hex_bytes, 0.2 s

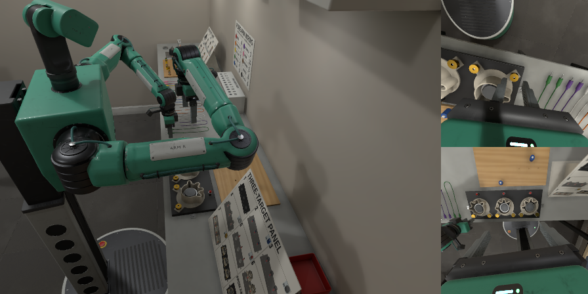R -99 532 875, 0 100 0, 34 0 -94, 110. L -234 828 1138, 0 100 0, -24 0 97, 34. Base. Camera 900, 2 62 78, 100 -3 0

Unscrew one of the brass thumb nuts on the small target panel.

8008008008008008000007FD8008288038058BCB19800800800
